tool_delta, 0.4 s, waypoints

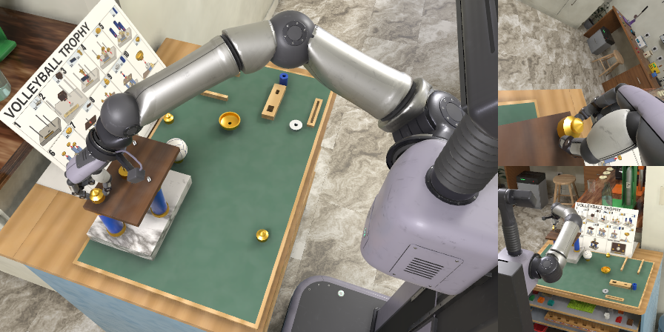R -291 677 401, 0 100 0, -96 0 -28, 11, tips 13 23 104, 12 55 105, 6 38 53, -9 36 47. Base. Camera 866, 0 83 56, 100 1 0

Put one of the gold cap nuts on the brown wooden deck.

R500500504500500500489t500513496i502486496m500500500r500500501 B500500500
